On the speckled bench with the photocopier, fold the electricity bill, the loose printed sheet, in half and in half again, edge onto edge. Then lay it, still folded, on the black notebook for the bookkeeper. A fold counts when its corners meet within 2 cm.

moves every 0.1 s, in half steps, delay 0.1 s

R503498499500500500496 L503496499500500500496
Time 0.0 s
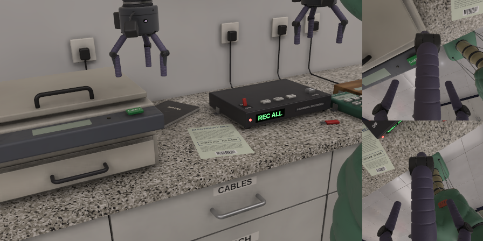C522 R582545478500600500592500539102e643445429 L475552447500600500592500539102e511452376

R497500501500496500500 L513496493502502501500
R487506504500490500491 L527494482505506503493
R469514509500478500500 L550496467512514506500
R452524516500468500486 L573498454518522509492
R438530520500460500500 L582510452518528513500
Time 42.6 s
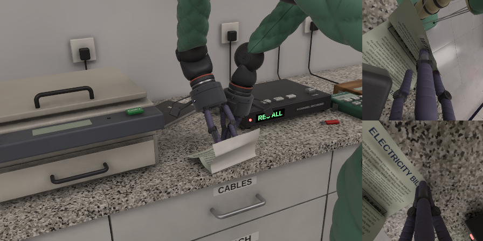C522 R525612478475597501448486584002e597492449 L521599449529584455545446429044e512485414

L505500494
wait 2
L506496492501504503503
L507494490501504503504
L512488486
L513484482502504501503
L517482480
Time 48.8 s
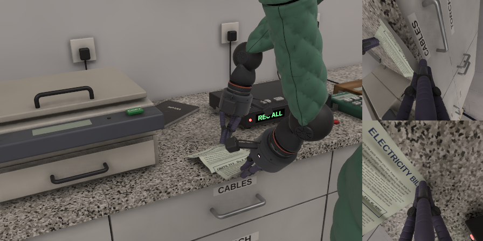C522 R525612479476597499448488585002e597493449 L532611432464574557539568438006e533484374

hold
hold
R504498497
R504492497500500500510
R503484495500494500504
R501476494501486498507
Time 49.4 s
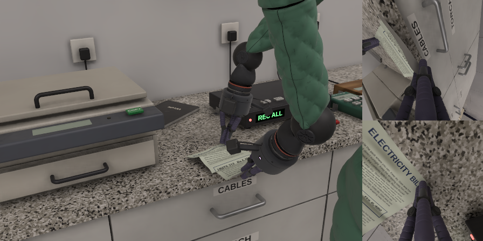C522 R525611478476597499448488585003e597493449 L532611432464573558539568438006e533484374

R498474490504474496500
R496480487506462492500
R495486484507454490503
R493488483505452489516
R493488483505452489500
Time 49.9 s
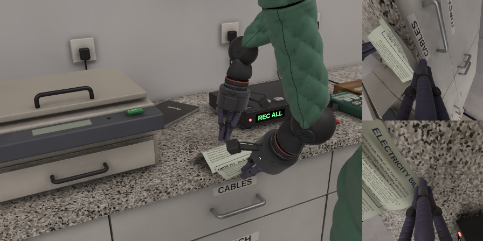C522 R524608476482598497428489569018e595491447 L532611432464573558539568438006e533484374

R493488483505452489505
R494488481507450490500
R493486483507450490505
R495486484507450490500
R495488484505450489505
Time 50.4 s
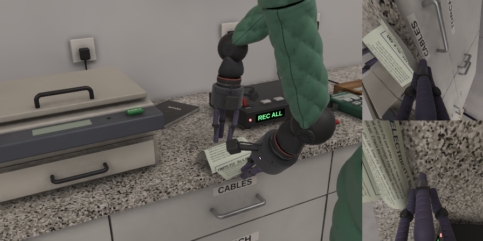C522 R522606473490599496408493539029e591492445 L532611432464573558539568438006e533484374

R495488484505452491500
R493488483505452491506
R493488483506454492500
R489492481506456492516
R484498478506466492500
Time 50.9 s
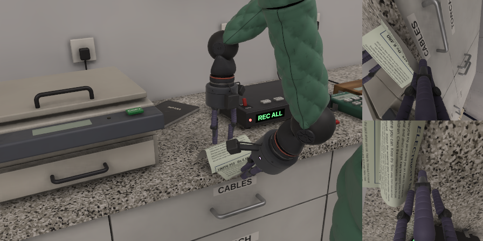C522 R520604470498600498400498507048e586492442 L532611432464573558539568438006e533484374

R476504477504476496518
R474508476502486496500
R476508481
R485504486
R495502493
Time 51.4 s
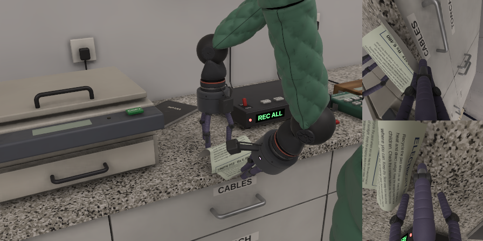C522 R515606465501600500400501495066e582495438 L532611432464573558539568438006e533484374

hold
hold
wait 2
R499494506
R494492512
R485486526
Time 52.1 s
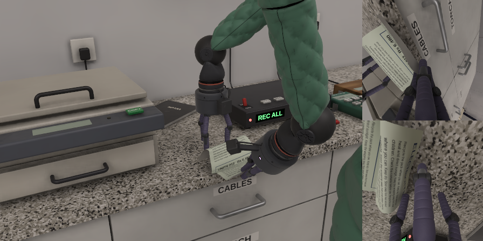C522 R514606466501600500400501496066e581496438 L532611432464573558539568438006e533484374

R478482534
R477474537
R480470535
R484468528
R490472520
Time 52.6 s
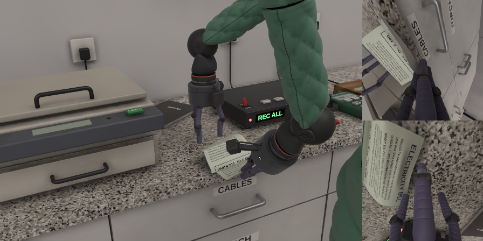C522 R510602473501600499400501496066e579500439 L532611432464573558539568438006e533484374

R495480511
hold
hold
hold
hold
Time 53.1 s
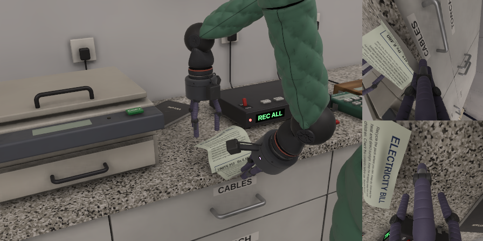C522 R509600475501600499400501496066e579500440 L532611432464573558539568438006e533484374

L499490502496500498500
L498484504491498495500e495478509
L495472509483498489500e491454509
L495466511476500486500
L492460516471500481500
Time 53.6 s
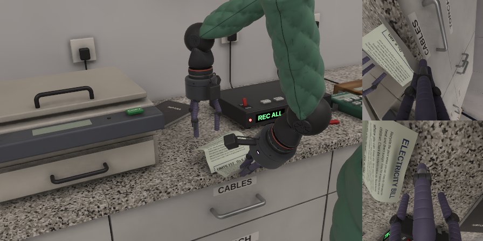C522 R509600475501600500400501496066e579500440 L531608433467579552542561433006e532478375

L491460518470500480500
L489460521466500478500
L488464523467500477500
L489468526465500476500
L490472524467500477500
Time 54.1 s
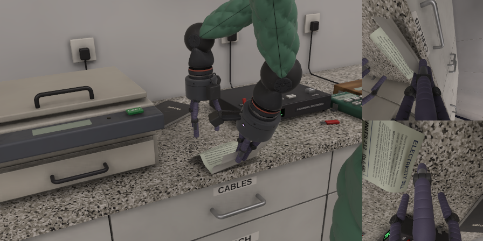C522 R509600475501600500400501496066e579500440 L528601437480593532550538422006e527466381

L491476522471500481500
L495482515478500486500
L498488508487500491500
L501492503
hold
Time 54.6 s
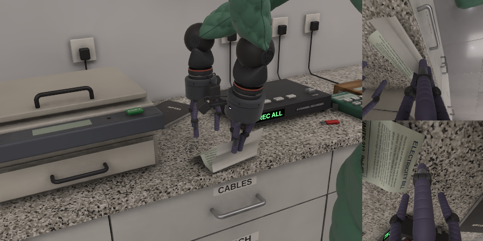C522 R509600475501600500400501496066e579500440 L527598440489598518553521418006e521461390

hold
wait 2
R509500491
R513504482500496500503
R522510466500494500500
R529514456502492501504
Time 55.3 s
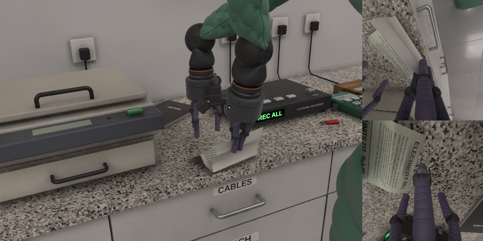C522 R510600473501600500400501495066e580498439 L526598440489598518553521418006e521461390

R530520455500492500500
R527526460500492500500
R519532471
R513536484
R509534491
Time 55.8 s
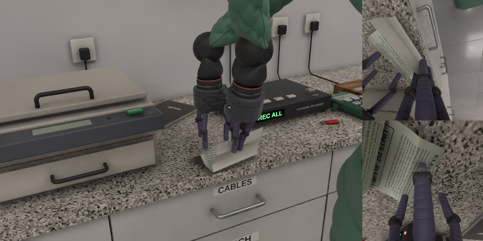C522 R514606466501600500401501490070e581496438 L526598440489598518553521418006e521461390

R507530495
R504524496
R504520497
R504514497
R504508497
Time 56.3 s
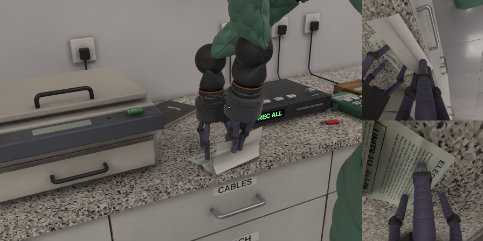C522 R515612465501600500401501489070e580499439 L526597440489598518553521418006e521461390

hold
R504502497
hold
hold
L504494497504500504500
L509488496510498507500
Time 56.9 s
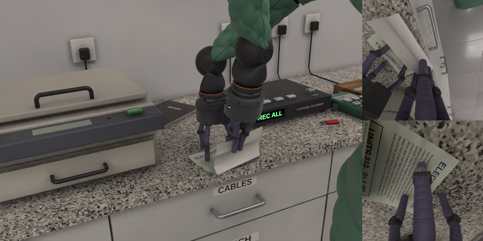C522 R515613465501600499401500490070e580500439 L526597440489598518553521418006e521461390

L513480491520494514500
L520474488527492518500
L522470488531492522500
L521470490531494522500
L515470496530496520500
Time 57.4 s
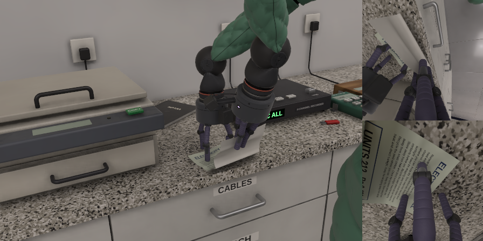C522 R515613465501600499401501490070e580500439 L529594438478592531553539424006e529461379

L507472499526496515500
L503474504521498513500
L500478504517500511500
L499480506
L497482505506500505500
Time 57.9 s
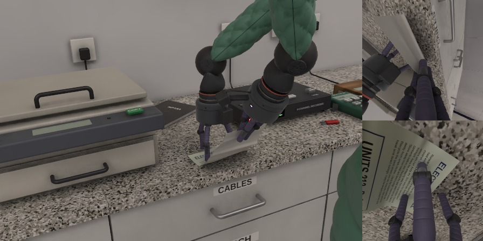C522 R515613465501600499401501490070e580500439 L530589439468583545549555433006e534462371

L498486504
L498490504
hold
hold
L503496499
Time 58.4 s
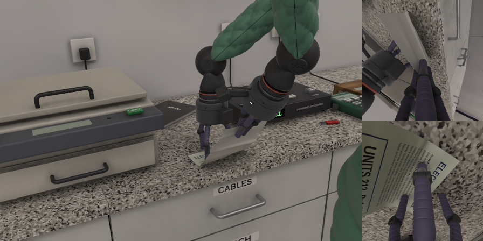C522 R515613465501600499401501490070e580500439 L529587440467582547548557434006e534461371

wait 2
L504502497495500497500
L504508497490500493500
L504518497482500487500
L504524497475500483500
L504528497471500478500
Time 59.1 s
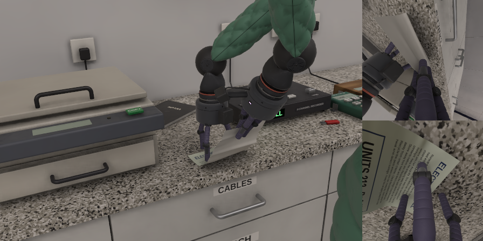C522 R515613465501600499401500490070e580500439 L529589439470586541551551430006e532461374

L503530499469500478500
R503496499 L502530501467500477500
R503488499 L502528501469500478500
R501476503 L501522503474500480500
R500464504501504503493 L502518501481500484500
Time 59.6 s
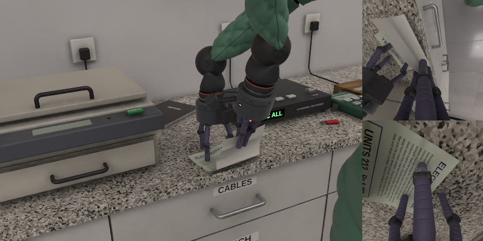C522 R515612465501600499401501490070e580499439 L529596440485597521557526422006e524460388

R504462506498512504500
R510468507497522505489
R517476511495532506500 L504498497498500499500
R519482512494540508494
R520484514494544508500
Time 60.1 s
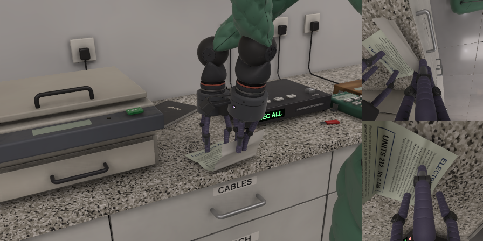C522 R516606467498600498400498502057e584494440 L529598440490598515558518420006e522460391

R520486514494546508494
R521484515494546508500
R520484514493546510494
R521486515493546510500
R521486515493546510494
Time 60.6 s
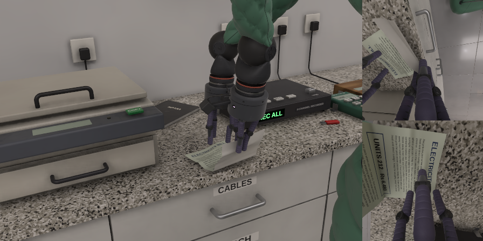C522 R519604470491599495406493534040e590490443 L529598440490598514558517420006e522460391

R521484515493546510500
R522486514494546508494
R522486514494544508500
R520486514494544508493
R520486514495544511500
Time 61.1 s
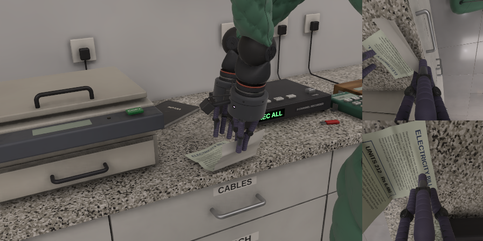C522 R523602473483598495422489562026e596486446 L529598440490598514558517420006e522460391

R520490514494542508487
R517500511495536506500
R512510508497526505486
R508520502498514504500
R504520502
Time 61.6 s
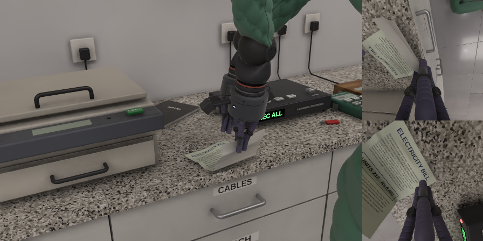C522 R526602475477597497441489580002e599485447 L529598440490598514558517420006e522460391

hold
hold
hold
R504498497
hold
hold
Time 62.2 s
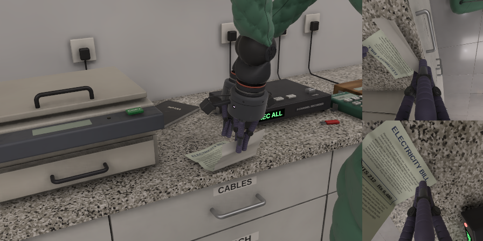C522 R526605476476597497442488581002e599487448 L529598440490598514558517420006e522460391

hold
R502500501498496504500
R500502504498492508500
R497508510496484516500
R497512514495478522500
R496516516495474527500
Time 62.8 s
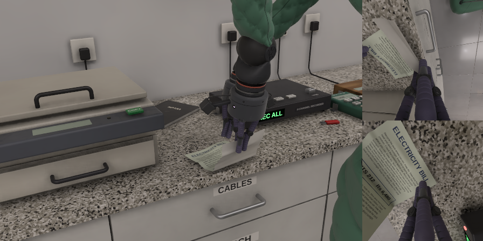C522 R525606477472596494439486578002e601489450 L529598440490598514558517420006e522460391

R496516516496476525500
R499518511497482519500
R500518504
R502516501499494506500
R501514498 L500498500498500499500
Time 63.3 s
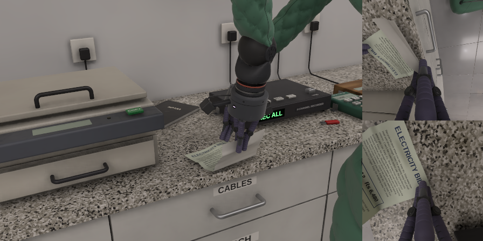C522 R525610479460591487431480570002e603494454 L529598440490598514558517420006e522460391

R503512499 L497496505495500497500
R503508499 L492494512488500492500
L485490521479498487500
L481490529473498482500
L478490534467498477500
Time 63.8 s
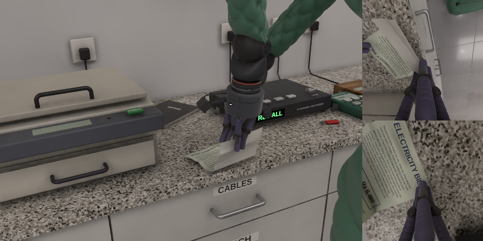C522 R524611479459590487431479569002e603495455 L527597442494600507559509420006e519461396

L479492537463500472500
L477490540462500469500
L477492540461500467500
L477494542463500468500
L475498541462500469500
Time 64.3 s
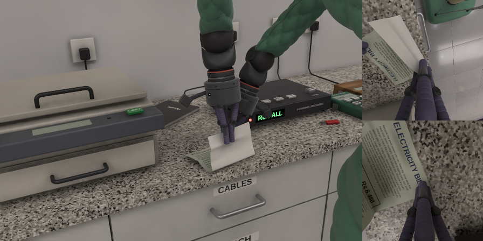C522 R524611479459590487431479569002e603495455 L522596450513597481558477422006e514471406

L473504540464500473500
L473510540468500475500
L473514540471500478500
L474518538476500481500
L476520535480500486500
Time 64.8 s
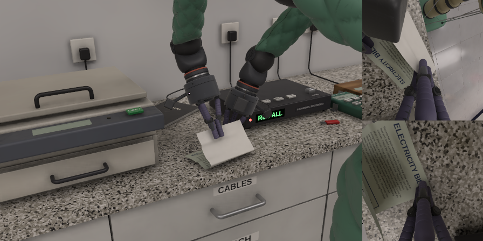C522 R524611479459590487431479569002e603495455 L516597458531586459551449431006e512491418

L478522531485500490500
L480520526488500492500
L486516520
L492510512495500497500
L497504505498500499500
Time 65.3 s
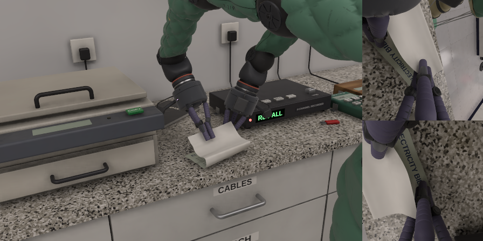C522 R524611479459590487431479569002e603495454 L511602464537579451547439436006e512507423

hold
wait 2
R503502499
R505498503
R512490508
R520482514
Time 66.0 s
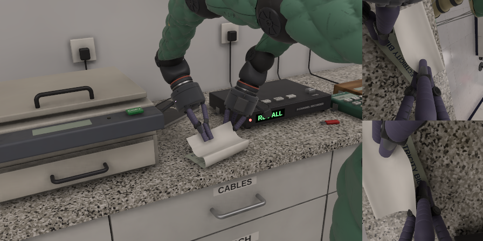C522 R525611480460591487431479569002e603495455 L511602465537579451547438437006e512508424

R535472520500502496500
R546466519500504491510
R555466510501506480507
R558470496503510472512
R558472482504514462500
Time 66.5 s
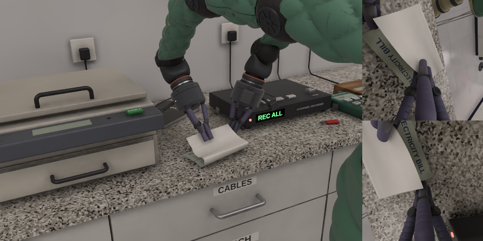C522 R532606483465593488431483570003e607489455 L511602465537579451547438437006e512508424

R557472475504516457513
R556472473504516453500
R556472470506516454522
R548470457506514458500
R537466440504512466505
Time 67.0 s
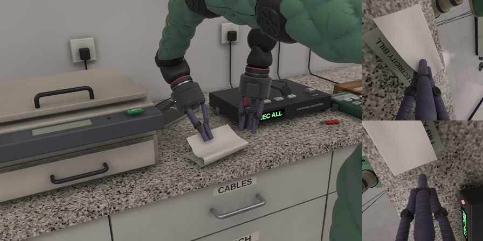C522 R543602478492599492436501577030e605482449 L511602465537579451547438437006e512508424

R508466421502508479500
R476470410
R441480408501502494503
R418490414501500498504
R411502424
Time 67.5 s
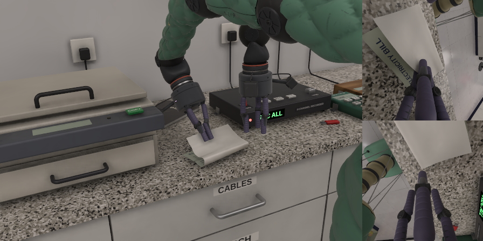C522 R540596463504600494441507580040e597477440 L511602465537579451547438437006e512508424

R418510436
R442516455
R464516473
R484512487
hold
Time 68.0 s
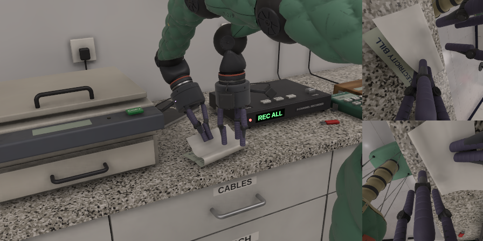C522 R527599452505600494440507580040e588482435 L511602465537579451547438437006e512508424

hold
hold
hold
R499504502
R498512504
R498518504
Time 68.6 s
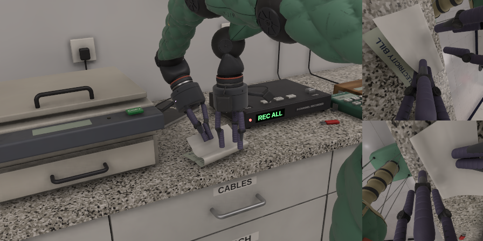C522 R526601452504600494440507580040e587483435 L511602465537579451547438437006e512508424

R502520501
R503520499
R503518499 L504496497500500500504
R503514499 L503498499
R503510499 L500500500500500500509
